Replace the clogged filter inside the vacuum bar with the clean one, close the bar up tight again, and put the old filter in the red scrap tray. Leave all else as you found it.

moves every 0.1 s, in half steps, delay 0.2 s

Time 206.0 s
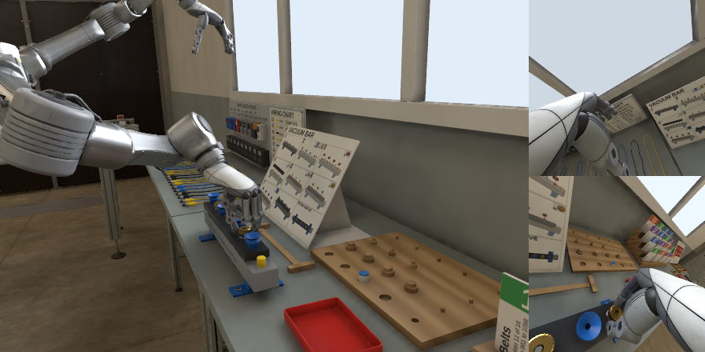C515 R483583456499600500586501450013t515531634i517573635m507548580r489544571e421517389 L459479588501600502415502447104t509510633i525388635m506387635r489387631e365450619

Rt500501500i500499500
Rt500504499i500494499m500499498r500500498
Rt500503499i500494499m500500496r500500497
R497498499500494500500t500504499r500500497
R497496499500480500500t500504499m500500497r500500497
R497496499500464500500t500504499i501495499m500500497r500500497e486458480
R497496499502446499500t500505499i501494499m500500497r500500497
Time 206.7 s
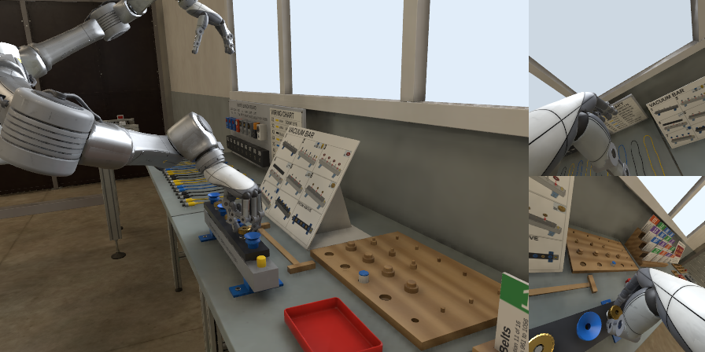C515 R483583456499600500588501453012t515532634i516572635m507548577r489544568e420515388 L459479588501600502415502447104t509510633i525388635m506387635r489387631e365450619

R497496499502432499500t500507499i501493499m500500497r500501497
R497496499502420499500t500508498i501493498m500500497r500501497
R497496499502410499500t500509498i501492498m500500497r500501497
R498498501503404501500t500511497i501491498m500500497r500501497
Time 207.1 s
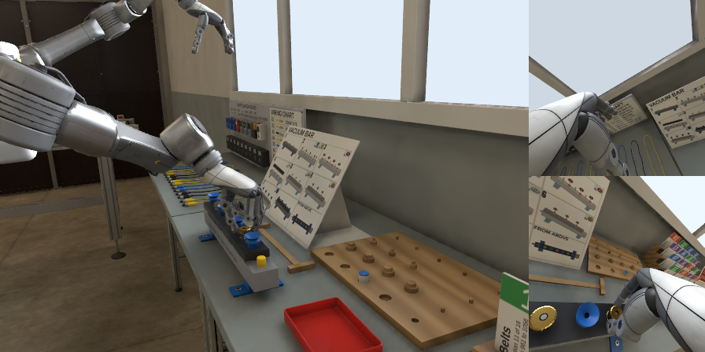C515 R483583456499600500600501491012t515531634i517571635m507548573r489544564e415501382 L459479588501600502415502447104t509510633i525388635m506387635r489387631e365450619

R500498500501408502500t500511497m500500497
R499498498503422501500t500512497m500501497r500501498
R499498498503432501500t500511497
R499496498502442499500t500512497
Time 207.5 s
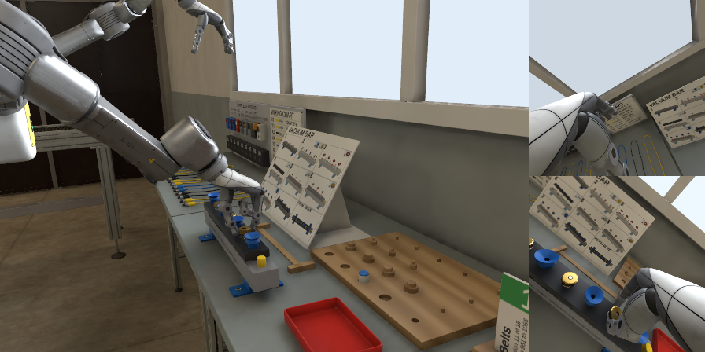C515 R483583456499600499585502552012t515531634i516569635m507548569r489546561e415485383 L459479588501600502415502447104t509510633i525388635m506387635r489387631e365450619

R502496499502450499500t500512497
R502498499502456499500t500512497
R500498500500460500500t500512497
R498498501500460500500t500512497i501493498
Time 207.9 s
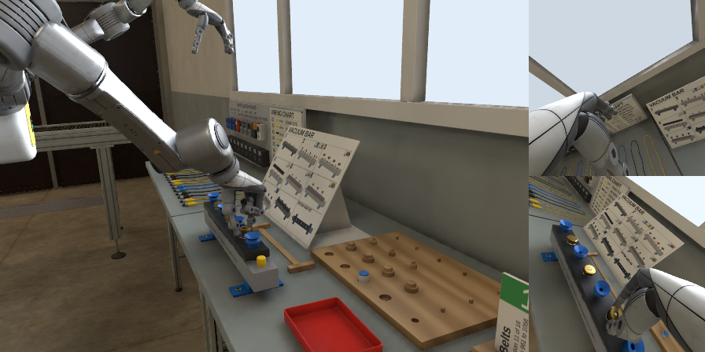C515 R483583455499600500558501581012t515530634i517569635m507549568r489546560e418479386 L459479588501600502415502447104t509510633i525388635m506387635r489387631e365450619

R498496504500464500500t500512497
R498496504500478500500t500512497
Rt500512497
Rt501512497
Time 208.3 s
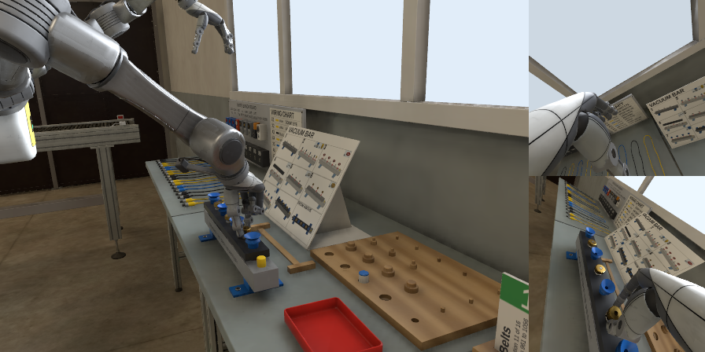C515 R483583455500600500536500593012t515531634i517569635m507549568r489546560e420480387 L459479588501600502415502447104t509510633i525388635m506387635r489387631e365450619

Rt501512497
R497498502t501512497
Rt501512497
Rt501512497
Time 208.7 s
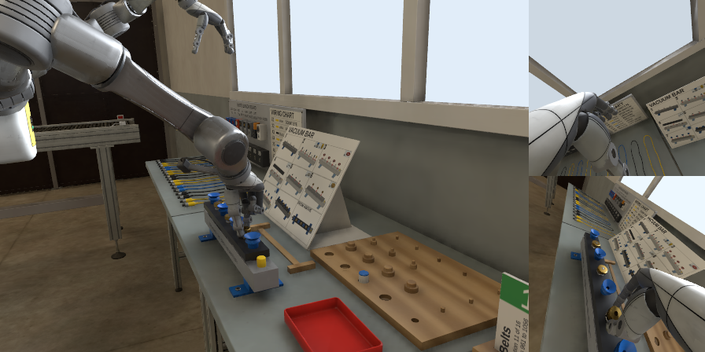C515 R483583455500600499535501594012t515531634i517569635m507549568r489546560e420481387 L459479588501600502415502447104t509510633i525388635m506387635r489387631e365450619

Rt501512497
Rt501510497i501494498
Rt500504499i500498499
Rt500499500i500501500
hold
Rt500499500i500501500
Ri500501500
Rt500498500i500503500
Rt499496500i500505501m500499503r500499503
Rt499495500m500499507r500499506
Rt500498500m500498508r500499506
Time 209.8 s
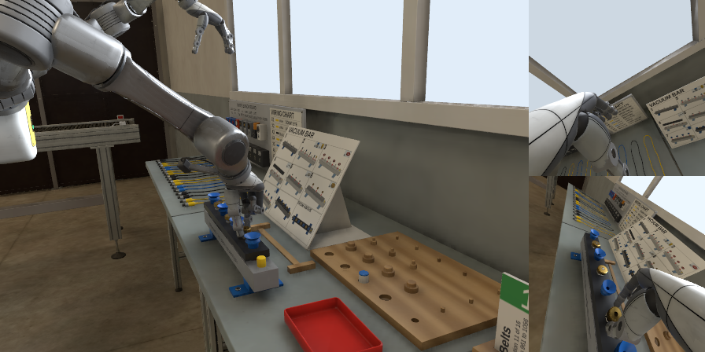C515 R483583455500600499535501594018t515527634i517573635m507548568r489546561e420481387 L459479588501600502415502447104t509510633i525388635m506387635r489387631e365450619

Ri500501500m499499508r500499506
R497496499r500499505
Rr500499504
R499498498500512500500i499501500m500501502
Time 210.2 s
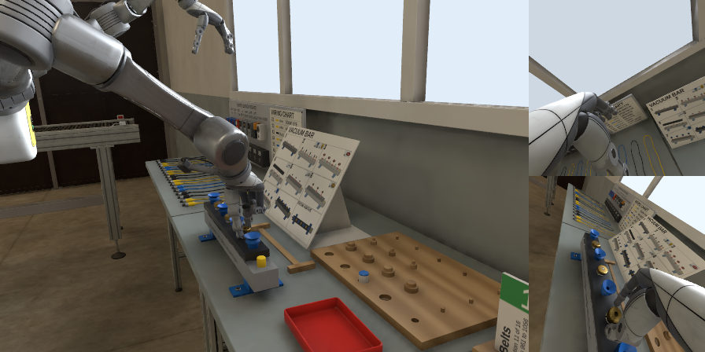C515 R483583455500600499535501594021t514524634i517576636m507546578r489544569e420481387 L459479588501600502415502447104t509510633i525388635m506387635r489387631e365450619

R500498500500528500500
R500498500500536500500
R497496502499538498500
R494498502500540500500i500499500
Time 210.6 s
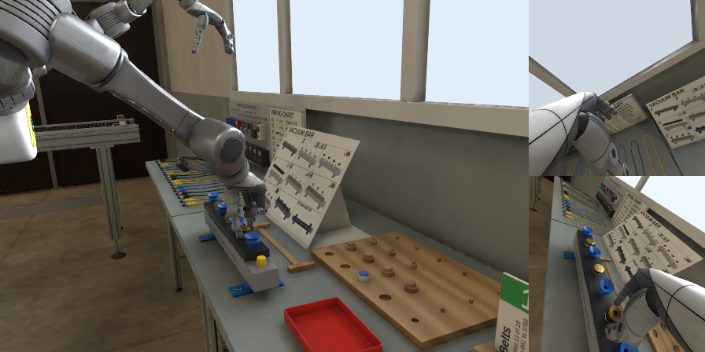C515 R484583455499600499549501587022t514524634i516577636m507547580r489544571e419479387 L459479588501600502415502447104t509510633i525388635m506387635r489387631e365450619

R492498503502544499500e483528483
R494500502502550499500
R494500499501558497500
R498496501501568497500
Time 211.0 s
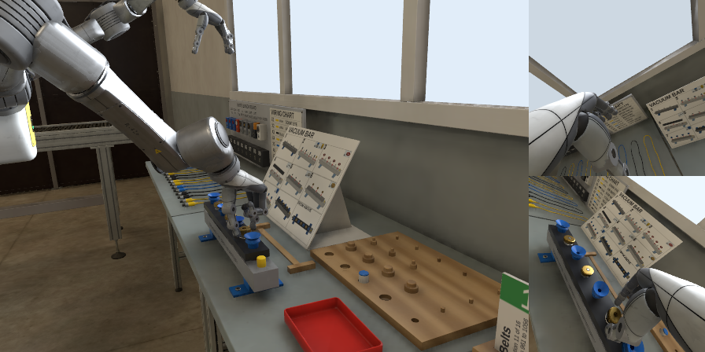C515 R483583455498600499573502568021t514524634i516577636m507547580r489544571e415482384 L459479588501600502415502447104t509510633i525388635m506387635r489387631e365450619

R498498501501582497500
R498498501501592497500
R496498501499594498500
R496498501500588500500
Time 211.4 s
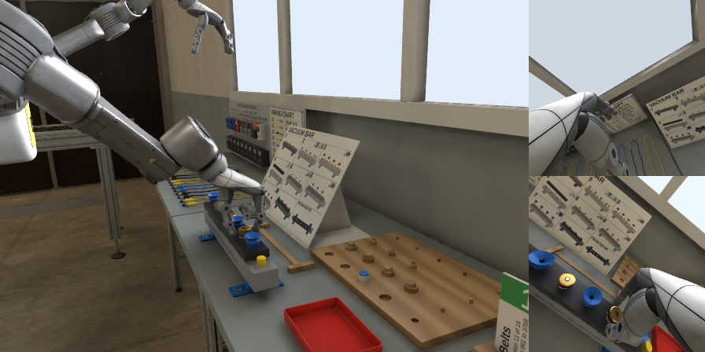C515 R483583455499600501598501519021t514524634i516577636m507547580r489544571e414494381 L459479588501600502415502447104t509510633i525388635m506387635r489387631e365450619

R497498502498580501500
R495498503498566501500
R495498503497550502500
R496498501497534502500
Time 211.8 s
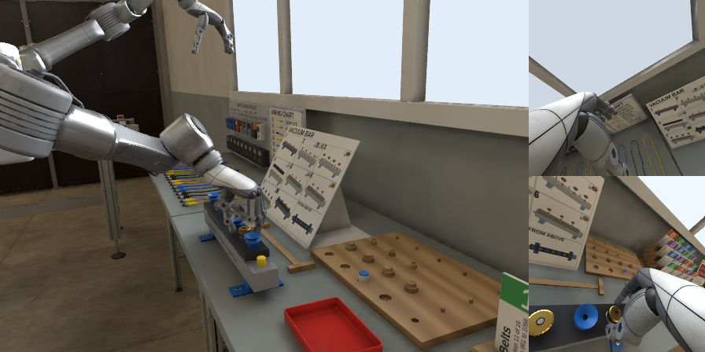C515 R483583456500600502593501463021t514524634i516577636m507547580r489544571e418513385 L459479588501600502415502447104t509510633i525388635m506387635r489387631e365450619

hold
R497498502
R497498502497500499500
hold
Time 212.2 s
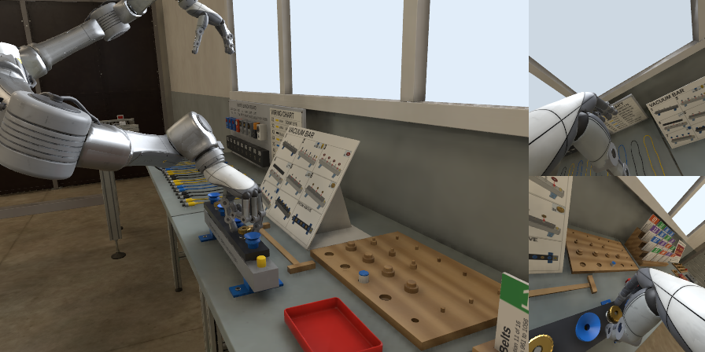C515 R483583456499600501586501450021t514524634i516577636m507547580r489544571e420518388 L459479588501600502415502447104t509510633i525388635m506387635r489387631e365450619

R496498501500500500500
R497498499
hold
Rt501504500i500496500
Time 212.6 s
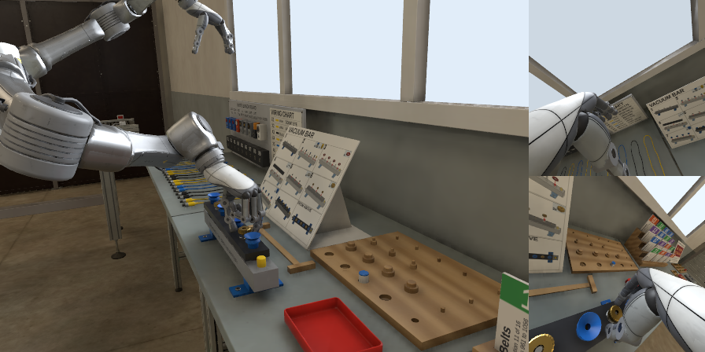C515 R483583456499600501586501450021t514524634i516577636m507547580r489544571e420519388 L459479588501600502415502447104t509510633i525388635m506387635r489387631e365450619

Rt501506500i500494500
Ri500494500
Rt501505500i500493500
Rt501504500i500498500
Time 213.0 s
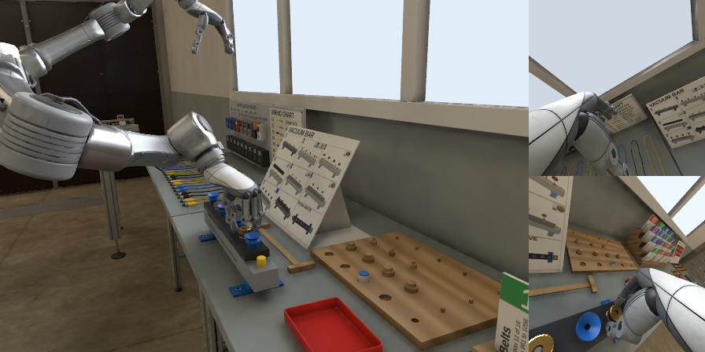C515 R483583456499600501586501450014t515530634i516573636m507547580r489544571e420519389 L459479588501600502415502447104t509510633i525388635m506387635r489387631e365450619

Rt500500499i500497499
Rt500504499i501493498
Rt501508498i502488497m500500497r500500497
Rt501511497i502486496
Rt501511497m500500496r500500497
R496496501500494500500t500511497m500500497r500500497
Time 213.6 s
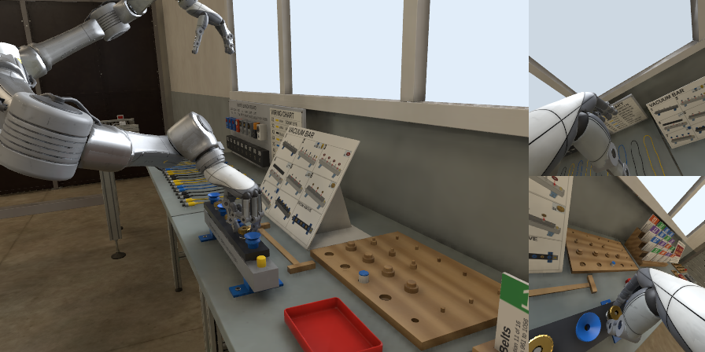C515 R483583455499600501586501450011t515531634i517570636m507547578r489544568e420519388 L459479588501600502415502447104t509510633i525388635m506387635r489387631e365450619

R496496501500480500500t500510498m500500497r500500497
R496496501500464500500t501510498m500500497r500500497
R496496501500446500500t501510498m500500497r500501497
R496496501502430499500t501510497m500500497r500501497e475422471
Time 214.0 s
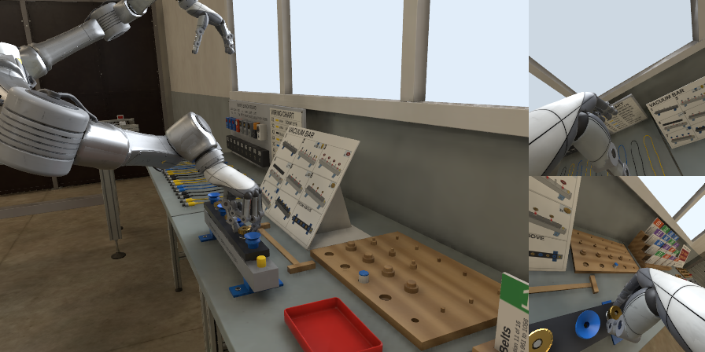C515 R483583456499600500592501461011t515532634i516570636m507548574r489544565e419515386 L459479588501600502415502447104t509510633i525388635m506387635r489387631e365450619

R497496499502418499500t501511497m500500497r500501497
R497496499502410499500t501511497m500500497r500501498
R498498501502404499500t501511497m500500497r500501498
R498498501503408501500t501511497m500501498r500502499
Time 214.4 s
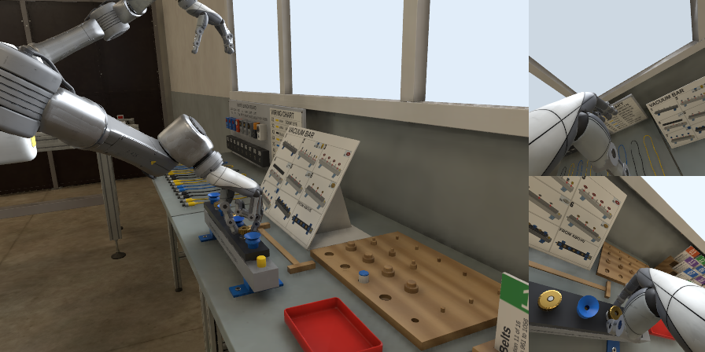C515 R483583455499600499599501515011t515531634i516570635m507548570r489545561e414497381 L459479588501600502415502447104t509510633i525388635m506387635r489387631e365450619

R498498501503422501500t501511497i502489497m500501498r500501499
R498496501503432501500
R500496500502442499500
R501496497502450499500
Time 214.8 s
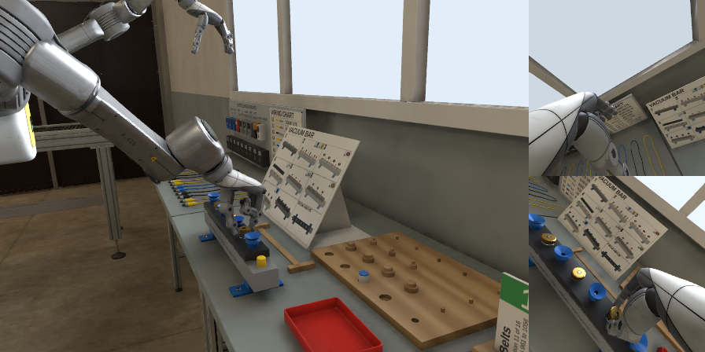C515 R483583456499600499575502567012t515530634i517568635m507549568r489547560e415483384 L459479588501600502415502447104t509510633i525388635m506387635r489387631e365450619

R501496497500458500500
R497498499500460500500
R497498502498460501500
R497496502500464500500
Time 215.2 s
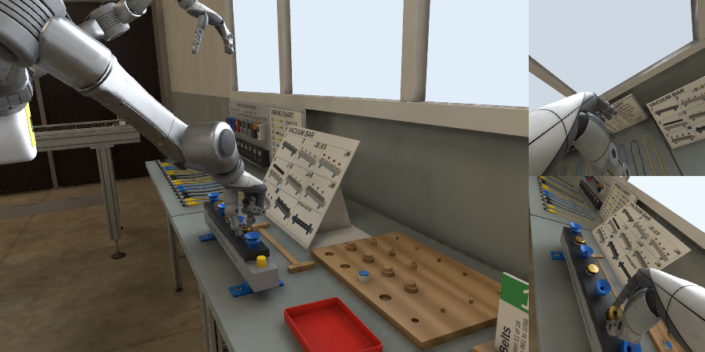C515 R483583455500600500550500587012t515530634i517568635m507549567r489547560e418479387 L459479588501600502415502447104t509510633i525388635m506387635r489387631e365450619

R497496502500478500500
hold
hold
hold
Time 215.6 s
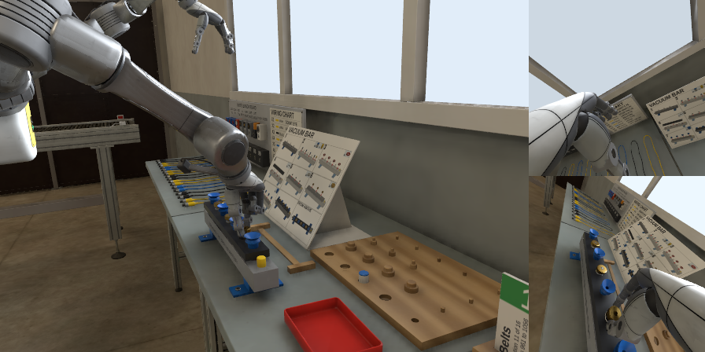C515 R483583455500600500535500594012t515530634i517568635m507549567r489547560e419481387 L459479588501600502415502447104t509510633i525388635m506387635r489387631e365450619

Rt501509498i500494498
Rt500503500i500498500
Rt500499500i500501500
hold
Rt500499500i500501500
Ri500501500
Rt499497500i500503500
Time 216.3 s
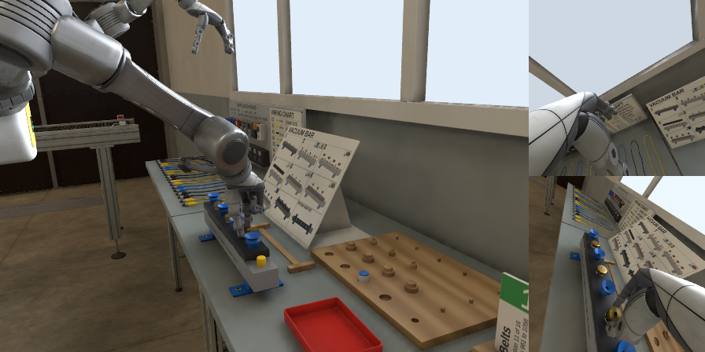C515 R483583455500600499535501594016t515527634i517570635m507549567r489547560e420481387 L459479588501600502415502447104t509510633i525388635m506387635r489387631e365450619

Rt499496499i500506500m500499504r500498504
Rm500499506r500497507
Rt500499500m500499506r500498508
R497498499500502500500m500500507r500499506
R497498499500516500500i499501500m500500506r500500504
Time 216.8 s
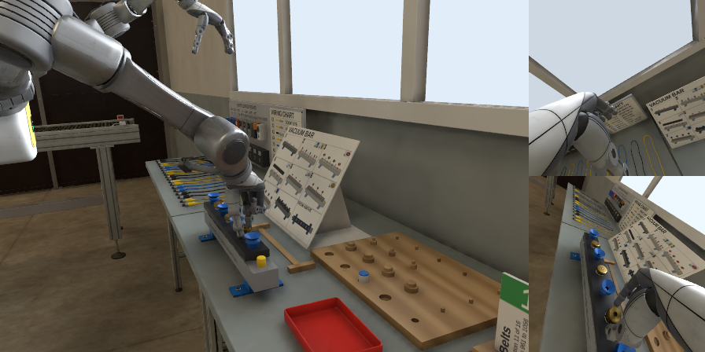C515 R483583455500600499535501594022t514524634i517576635m507547573r489544566e420481387 L459479588501600502415502447104t509510633i525388635m506387635r489387631e365450619

R497498499500530500500m500500505r500500503
R498496501500538500500
R497496502500540500500m500500502
R495498503500540500500
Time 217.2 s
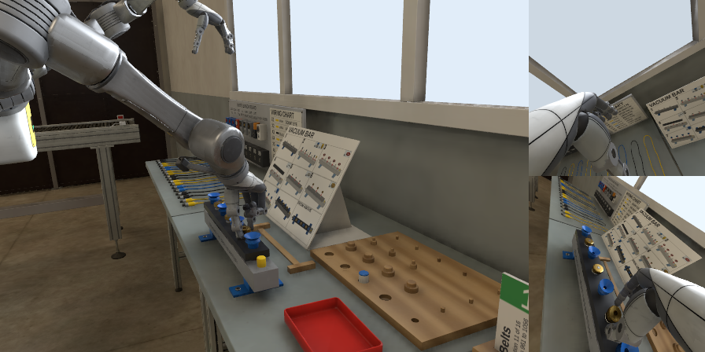C515 R484583455499600499551501586022t514524634i516577635m507547579r489544571e418479387 L459479588501600502415502447104t509510633i525388635m506387635r489387631e365450619

R493498505502546499500e485530481
R494500502501554497500
R494500499501560497500
R498496501501572497500
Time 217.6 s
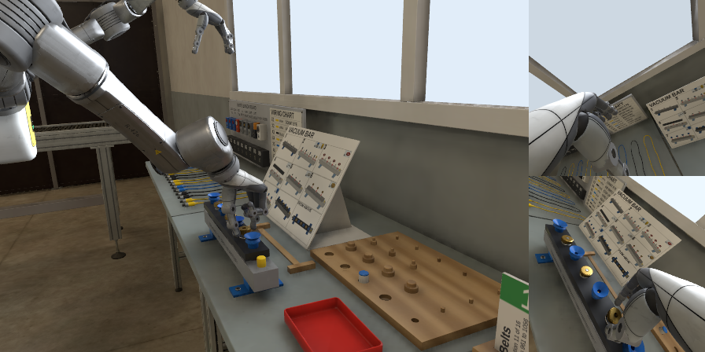C515 R483583456498600499575502566022t514524634i516577635m507547580r489544571e415482384 L459479588501600502415502447104t509510633i525388635m506387635r489387631e365450619

R498496501501586497500
R497496499501592497500
R497498499500592500500
R498498501498586501500
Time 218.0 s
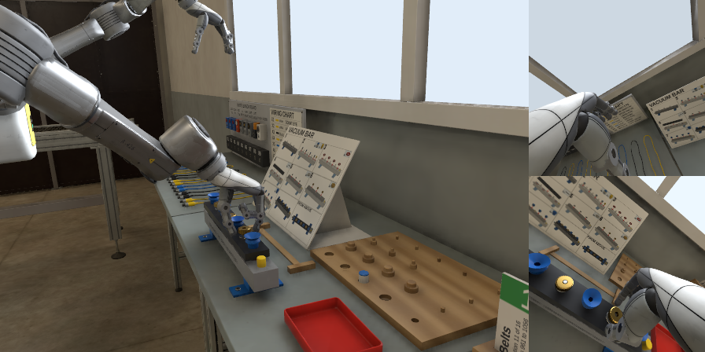C515 R483583456499600501599501515022t514524634i516577635m507547580r489544571e414496381 L459479588501600502415502447104t509510633i525388635m506387635r489387631e365450619

R497498502497578499500
R495498503497562499500
R495498503497546502500
R494498502497528502500
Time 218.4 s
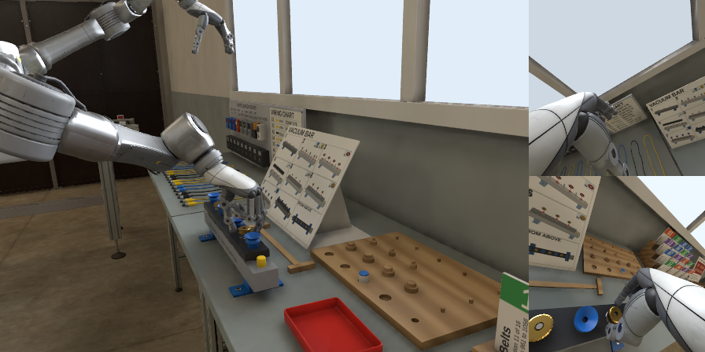C515 R484583456500600502592500461022t514524634i516577635m507547580r489544571e418514386 L460479588501600502415502447104t509510633i525388635m506387635r489387631e365450619

hold
hold
hold
R498498501t500503500i500498500
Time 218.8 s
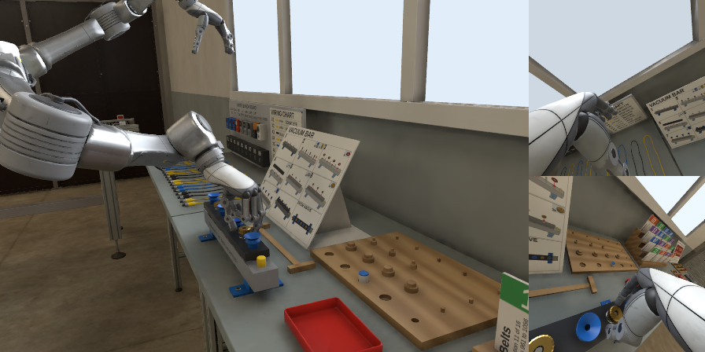C515 R483583456500600501586501450022t514524634i516577635m507547580r489544571e420519389 L459479588501600502415502447104t509510633i525388635m506387635r489387631e365450619

Rt501505500i500495500
Rt501505500
Rt501504500i500495500
Rt500504500i500495500
Rt500504500i500499500
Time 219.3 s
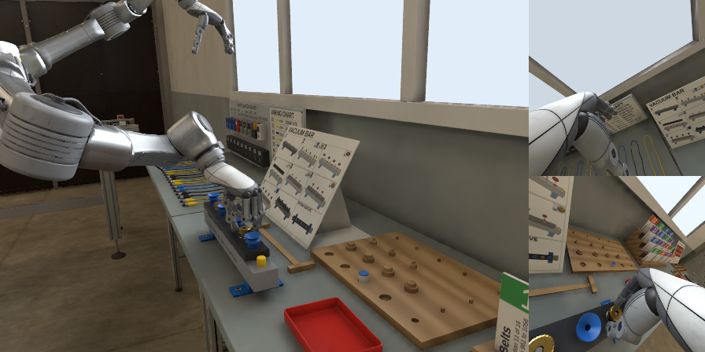C515 R483583456499600500586501450014t515529634i516573635m507547580r489544571e420519389 L459479588501600502415502447104t509510633i525388635m506387635r489387631e365450619

Rt500501500
Rt500503499i501494499m500500499
Rt500507498i501489498m500500497r500500497
Rt501511497i502486496m500500496
R496498501500496500500t501510497r500500497
R496498501500484500500t501511497m500500497r500500497
R496498501500468500500t501511497m500500497r500500497
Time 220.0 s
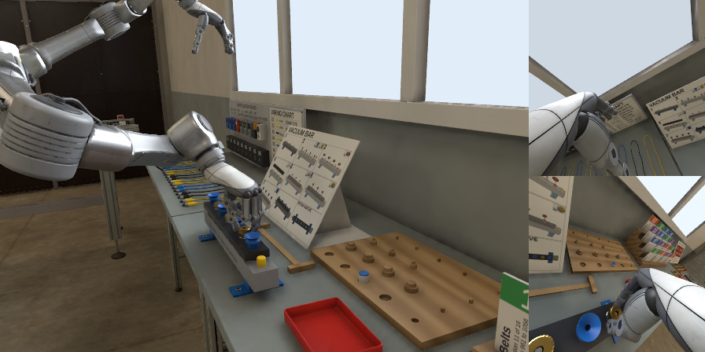C515 R484583456499600500587501450011t515532634i516570635m507547577r489544569e420518389 L459479588501600502415502447104t509510633i525388635m506387635r489387631e365450619

R497498499500450500500t501511498m500500497r500500497e481444472
R497498499502434499500t501511497m500500497r500501497
R497498499502420499500t501511497m500500497r500501497
R497498499502412499500t501511497i502488497m500500497r500501497
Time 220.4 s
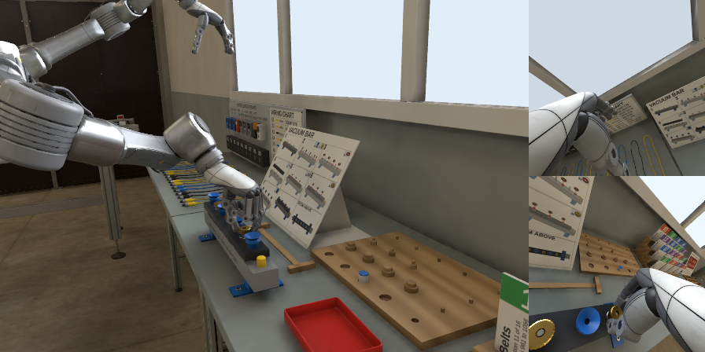C515 R483583456499600500597501474011t515532634i516570635m507547574r489544565e417508384 L459479588501600502415502447104t509510633i525388635m506387635r489387631e365450619

R499496498502406499500t501511497m500500497r500501497
R499498498501406502500t501512497m500500497
R499498498501418502500
R499498498503430501500t501512497i501490497m500501498r500501499
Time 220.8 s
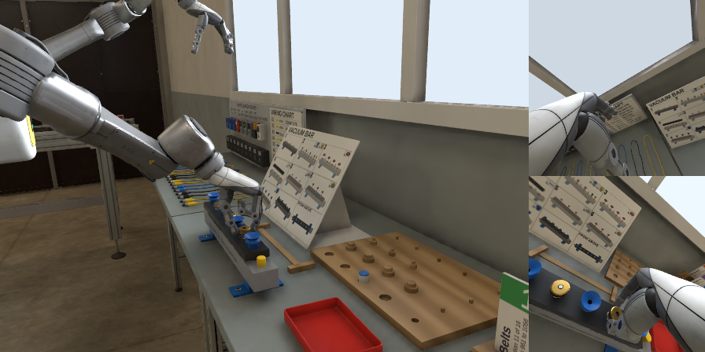C515 R483583456499600499593501536011t515531634i517569635m507547570r489545561e414489382 L459479588501600502415502447104t509510633i525388635m506387635r489387631e365450619

R501498497502438499500
R501496497502448499500
R502498496502456499500
R501498497500458500500
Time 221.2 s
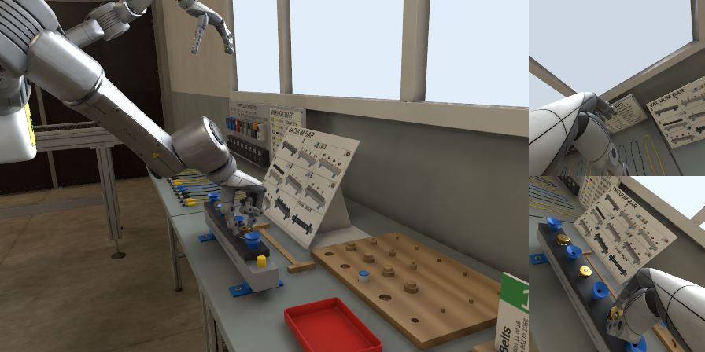C515 R483583456499600499565502576012t515530634i517568635m507548567r489546560e417480385 L459479588501600502415502447104t509510633i525388635m506387635r489387631e365450619

R500498500500458500500
R498498501500462500500
R499496503500476500500
hold
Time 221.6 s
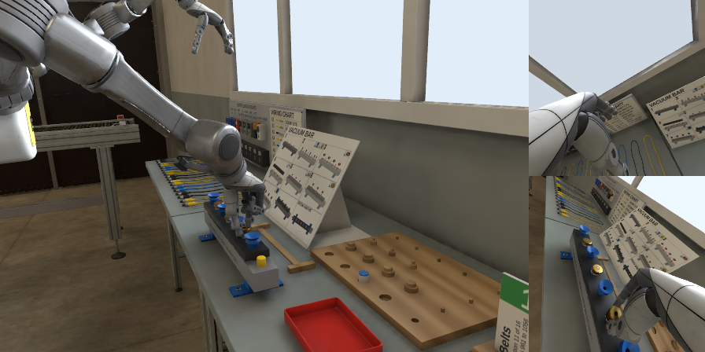C515 R483583455500600499541501591012t515530634i517568635m507548567r489547560e419480387 L459479588501600502415502447104t509510633i525388635m506387635r489387631e365450619

hold
hold
R498498501
hold
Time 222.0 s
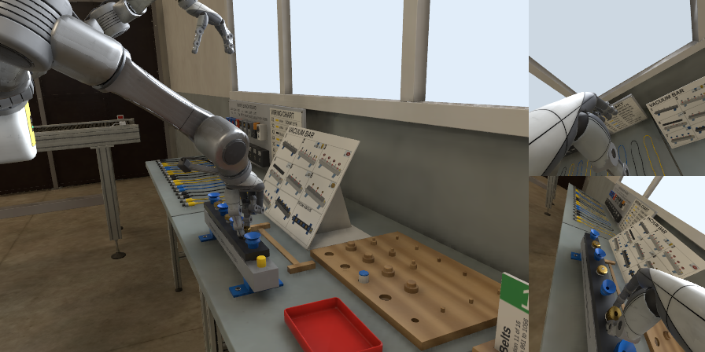C515 R483583455500600499535501594012t515530634i517568635m507548567r489547560e420481387 L459479588501600502415502447104t509510633i525388635m506387635r489387631e365450619

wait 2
Rt501508498i501495499
Rt500501500i500499500
Rt500499500i500501500
hold
Rt500500499i500501500
Rt500499500i500501500
Rt500497500i500504500
Rt499496500i500505500m500499505r500498504
Rt500497500i500505500m500498508r500497507
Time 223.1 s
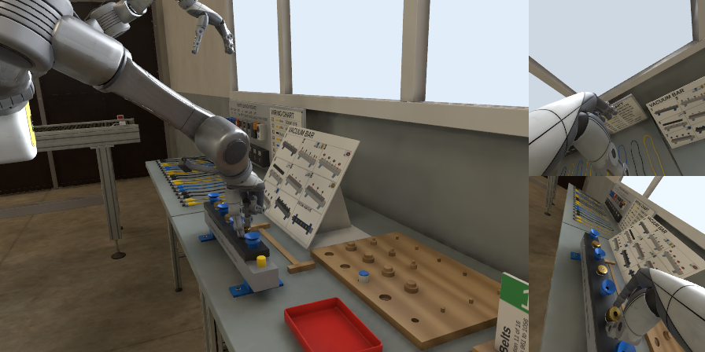C515 R483583455500600499535501594016t515527634i516570635m507548567r489547560e420481387 L459479588501600502415502447104t509510633i525388635m506387635r489387631e365450619

Rt500499500m499499509r500497507
R496498501500506500500i500502500m499500507r500499506
R497498499500518500500m500500505r500500505
R499498498500532500500
